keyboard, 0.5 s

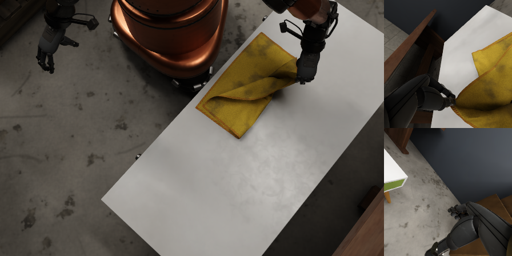R -384 964 477, 0 100 0, -66 0 -75, 81, tips 13 -10 103, 18 89 104, 3 90 105, -11 90 102. L 278 1097 460, 1 100 -1, 11 1 99, 0, tips 9 -36 105, 15 -43 106, 5 -38 53, -8 -36 47. Camera 1678, -3 96 27, 100 3 0

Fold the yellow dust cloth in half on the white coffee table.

L> a15 f50 w56 k2 e1
